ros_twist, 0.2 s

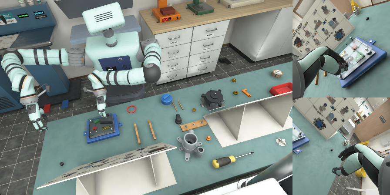R 528 -318 153, 0 0 -100, 99 17 0, 35, tips 12 16 105, 18 63 105, 3 63 106. L 448 -76 63, 8 -3 -100, -98 -18 -7, 6, tips 13 -29 104, 18 -47 106, 4 -48 105. Base. Camera 973 164 738, -67 0 -74, 9 99 -8

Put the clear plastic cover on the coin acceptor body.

right_twist: {linear: {x: 0.000, y: 0.000, z: 0.000}, angular: {x: 0.00, y: 0.00, z: 0.00}}
right_gripper: {position: 0.035}
right_thumb: {thumb_x: 0.000, thumb_y: 0.000, thumb_z: 0.000}
right_index: {index_x: 0.000, index_y: 0.000, index_z: 0.000}
right_middle: {middle_x: 0.000, middle_y: 0.000, middle_z: 0.000}
left_twist: {linear: {x: 0.000, y: -0.001, z: -0.009}, angular: {x: 0.00, y: 0.00, z: 0.00}}
left_gripper: {position: 0.000}
left_thumb: {thumb_x: 0.000, thumb_y: 0.000, thumb_z: 0.000}
left_index: {index_x: 0.000, index_y: 0.000, index_z: 0.000}
left_middle: {middle_x: 0.000, middle_y: 0.000, middle_z: 0.000}
cmd_vel: {linear: {x: 0.000, y: 0.000}, angular: {z: 0.00}}
